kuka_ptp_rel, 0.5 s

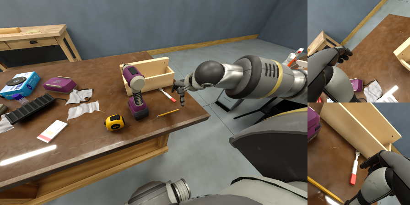R joints 65 78 -58 140 48 -74 64, 482 -254 990, 0 0 -100, 100 -1 0, 58, tips 13 -9 104, 13 87 105, 5 37 62, -9 33 56, -18 32 50. L joints 118 25 -58 88 69 -109 51, 611 74 1322, 1 0 -100, -100 6 -1, 81, tips 12 30 90, 18 -108 91, 3 -109 93, -11 -109 89, -25 -101 75. Torso joints 230. Camera 200 -28 1328, 63 -24 -74, -36 -93 0

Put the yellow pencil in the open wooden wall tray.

R: PTP_REL {A1 -6.63, A2 -1.23, A3 -4.77, A4 -2.60, A5 -10.69, A6 5.79, A7 3.15}
R: GRIP(35.4)
R: SET_thumb({thumb_x 0.0, thumb_y 8.1, thumb_z -6.3})
R: SET_index({index_x 0.1, index_y -17.7, index_z -13.1})
L: PTP_REL {A1 -8.09, A2 9.65, A3 -0.77, A4 16.76, A5 4.94, A6 12.37, A7 -7.14}
L: SET_thumb({thumb_x 0.1, thumb_y -2.9, thumb_z 1.8})
L: SET_index({index_x -0.1, index_y 4.1, index_z 3.1})
L: SET_middle({middle_x 0.0, middle_y 4.1, middle_z 3.4})
L: SET_ring({ring_x 0.1, ring_y 4.5, ring_z 3.1})
L: SET_little({little_x 1.2, little_y 2.6, little_z 3.3})
